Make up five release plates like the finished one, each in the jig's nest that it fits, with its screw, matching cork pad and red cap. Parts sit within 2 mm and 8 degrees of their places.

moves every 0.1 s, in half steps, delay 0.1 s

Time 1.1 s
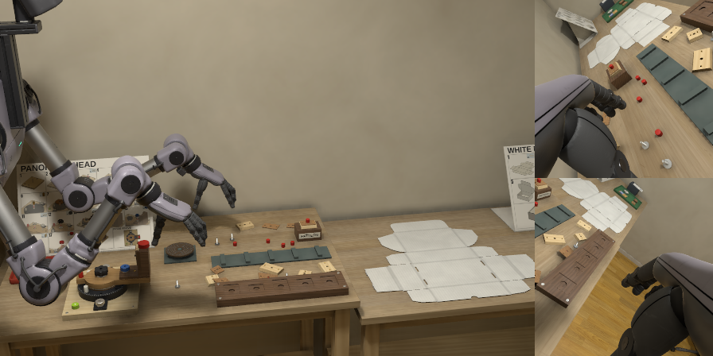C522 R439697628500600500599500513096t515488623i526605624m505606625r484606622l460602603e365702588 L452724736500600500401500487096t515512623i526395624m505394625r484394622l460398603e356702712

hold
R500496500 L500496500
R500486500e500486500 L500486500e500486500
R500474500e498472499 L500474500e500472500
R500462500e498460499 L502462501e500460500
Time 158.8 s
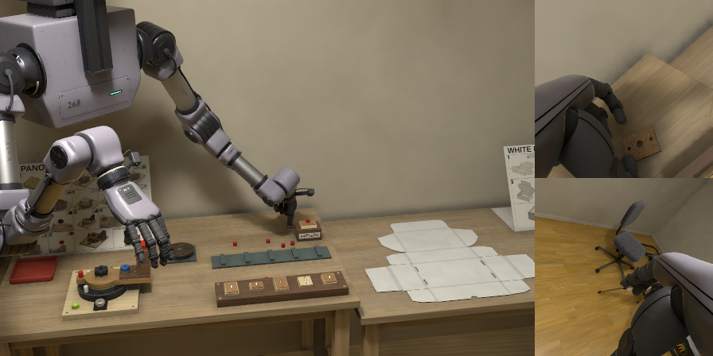C522 R435659547500600500575500434096t515488623i526605624m505606625r484606622l460602603e357664576 L513757767500600500500500400022t515479608i523428609m505456574r489460566l473462560e446661739

L500516500
L500508500500498500500
L500504500
hold
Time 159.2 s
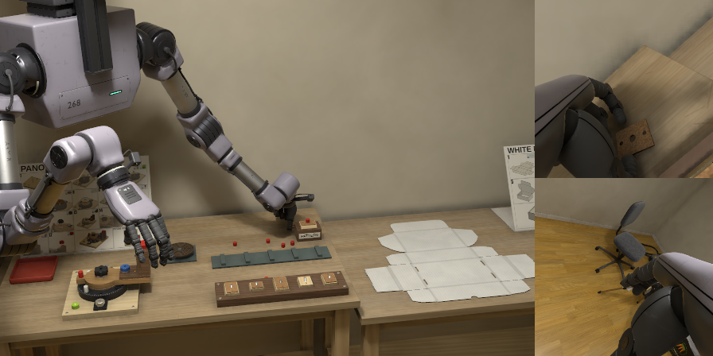C522 R435659547500600500575500434096t515488623i526605624m505606625r484606622l460602603e357664576 L513760767500600500501500400022t515479608i523428609m505456574r489460566l473462560e448662736

hold
Lt500498500i500501500
Lt500495500i499505500
L500502500
Li499505500
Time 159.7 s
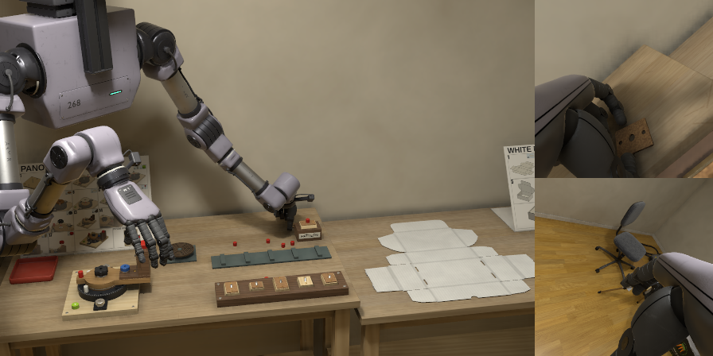C522 R435659547500600500575500434096t515488623i526605624m505606625r484606622l460602603e357664576 L513760767500600500501500400016t515476608i523432609m505456574r489460566l473462560e448662736

Li500504500
Lt500503500i500500501
Lt501500499i500502499m500500499r500500498l500500499
Lt501498499i500503498m500500497r500500497l500500497
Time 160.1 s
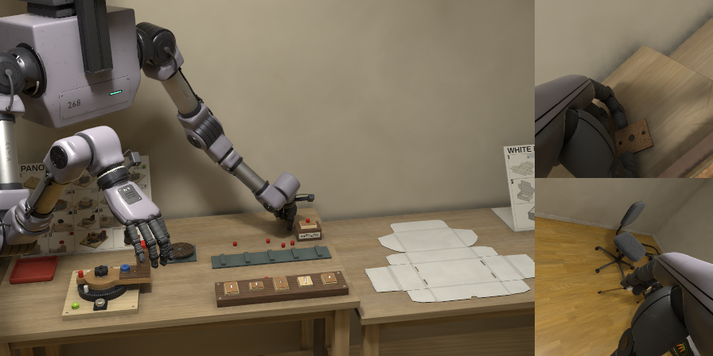C522 R435659547500600500575500434096t515488623i526605624m505606625r484606622l460602603e357664576 L513760767500600500501500400016t515476608i523434609m505456574r489460566l473462559e448662736

Lt500496500i499504499r500500497
Lt500497500m500500497r500500497l500500497
Lm500500497r500500497l500500498
Lm500500497r500500497l500500498
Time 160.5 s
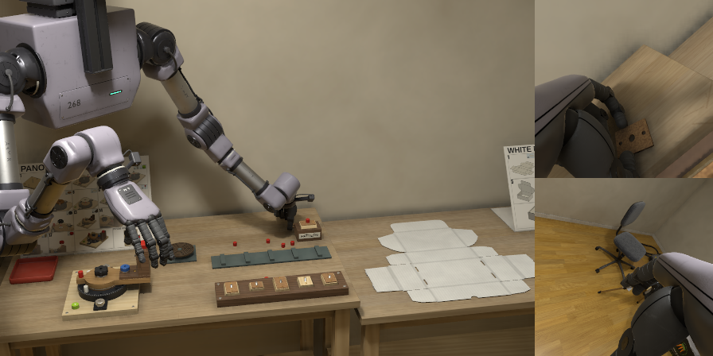C522 R435659547500600500575500434096t515488623i526605624m505606625r484606622l460602603e357664576 L513760767500600500501500400015t516476608i523434609m505456570r489460562l473462556e448662736

L500500500m500500497r500500497l500500498
L500494500
L500484500m500500497r500499498l500499498
L499470502t500496498i499505498
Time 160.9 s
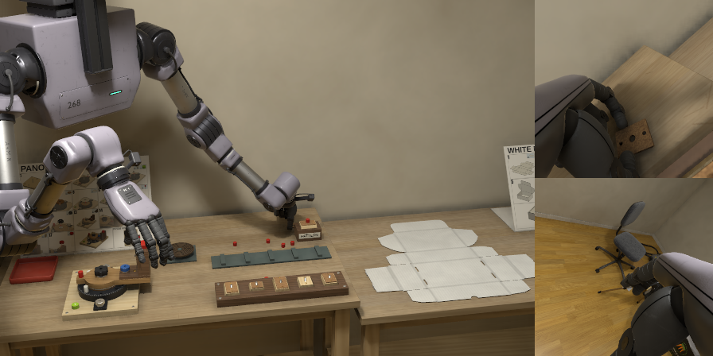C522 R435659547500600500575500434096t515488623i526605624m505606625r484606622l460602603e357664576 L513759767500600500501500400015t515475609i523434610m505456567r489460559l473462554e447662738

L500456500500502500500
L503444488500510500500m500499499r500498499l500499499
L506438471500520500500
L505442449499528502500
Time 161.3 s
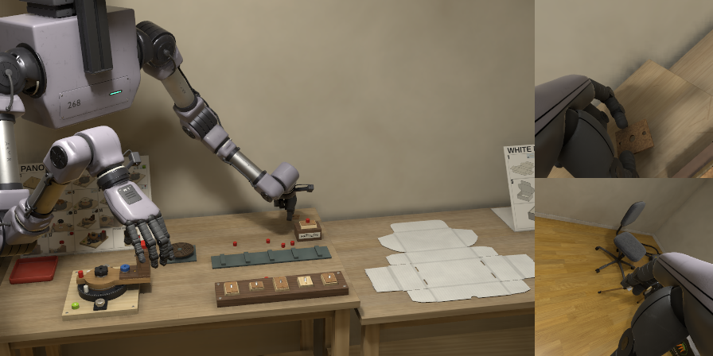C522 R435659547500600500575500434096t515488623i526605624m505606625r484606622l460602603e357664576 L513748764501600500494501400015t515475608i523434610m505456565r488458557l472461552e442656749

L506452429499532502500
L508474411500534500500
L509492398500534500500
L508502392499534502500
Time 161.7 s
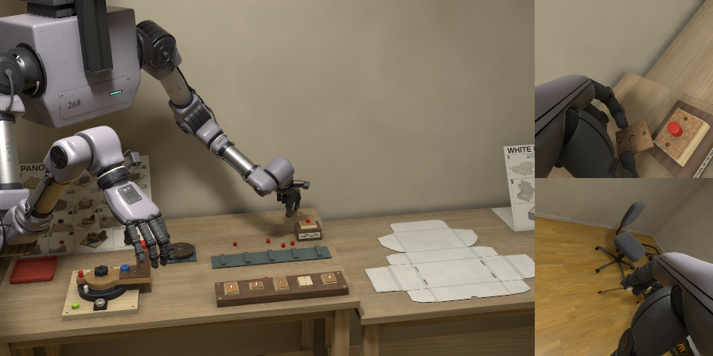C522 R435659547500600500575500434096t515488623i526605624m505606625r484606622l460602603e357664576 L515741747500600501470501405015t515475608i523434610m505455565r488457557l472461552e437658749

L509504393497534501500
L510502396498534499500
L508502395500536500500
L508502392500536500500
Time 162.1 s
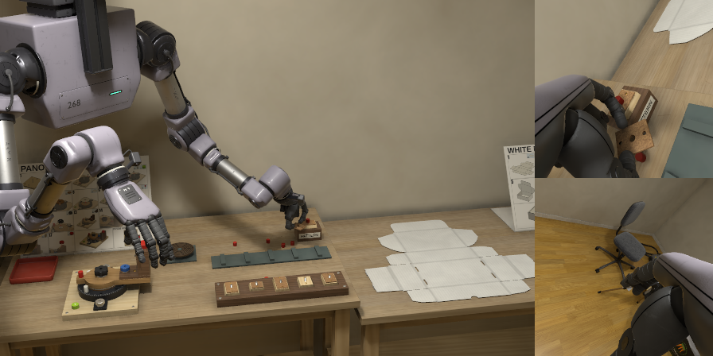C522 R435659547500600500575500434096t515488623i526605624m505606625r484606622l460602603e357664576 L517741724499600500446500416015t515475608i523434610m505455565r488457557l472461552e433666736

L506502394498534499500
L506500391498534499500
L507500389498534499500
L507500389500534500500
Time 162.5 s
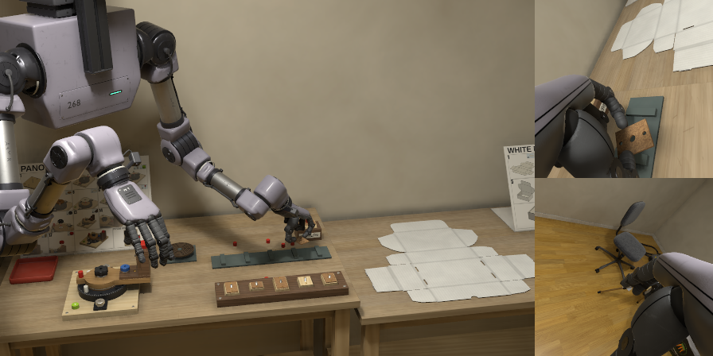C522 R435659547500600500575500434096t515488623i526605624m505606625r484606622l460602603e357664576 L518741701500600500427500432015t515475608i523434610m505455565r488457557l472461552e430672721

L506502394500534500500
L508506395498534499500
L508512399498534499500
L506518414498534499500
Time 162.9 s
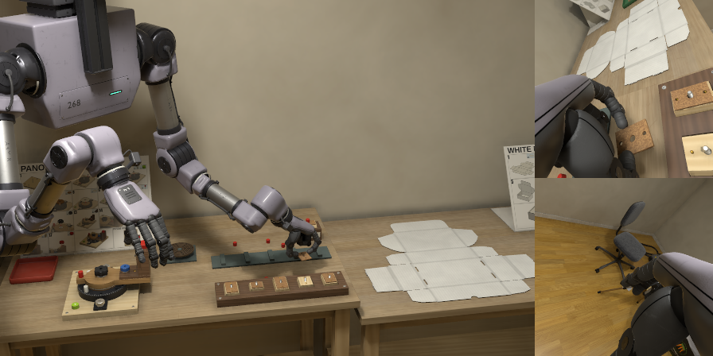C522 R435659547500600500575500434096t515488623i526605624m505606625r484606622l460602603e357664576 L520742678500600500412500452015t515475608i523434610m505455565r488457557l472461552e429674706

L506522433498532499500
L504522455500526500500
L501518472500520500500
L498510487
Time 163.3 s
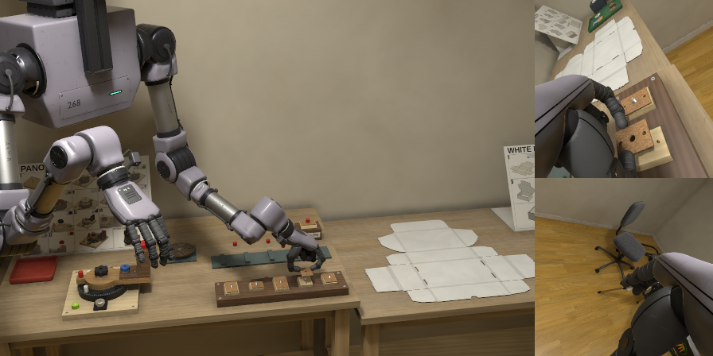C522 R435659547500600500575500434096t515488623i526605624m505606625r484606622l460602603e357664576 L520747668500600501404500470015t515475608i523434610m505455565r488457557l472461552e430674700

L499504497498504499500
hold
hold
L500500500
